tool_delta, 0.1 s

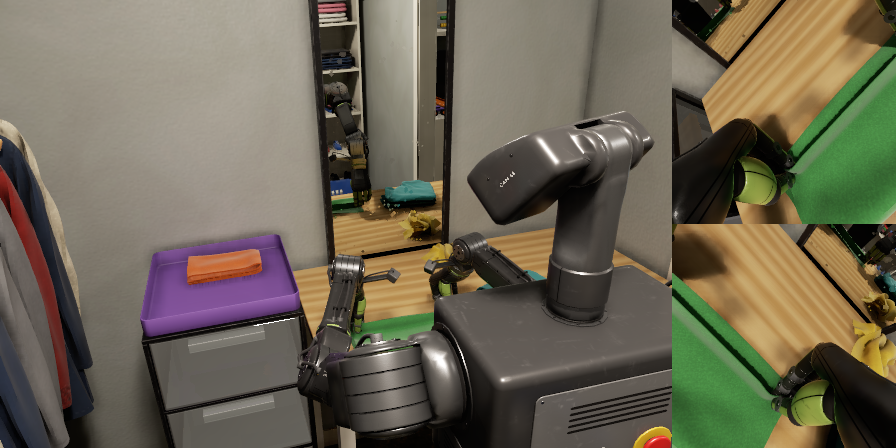R 235 751 1138, 6 99 -12, -41 14 90, 0, tips 15 41 125, 20 51 126, 4 49 126, -13 47 121, -28 49 109. L 9 752 1080, 0 99 -13, 0 -13 -99, 0, tips 15 -43 124, 22 -51 126, 4 -49 126, -13 -47 122, -27 -49 110. Base. Camera 1580, -2 40 92, 100 6 0

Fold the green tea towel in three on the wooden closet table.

R499500500t501519492i499488495m501493497r500500500l500500500 L500499499t502487495i498512495m500506496r500500500l500500500 B500500500
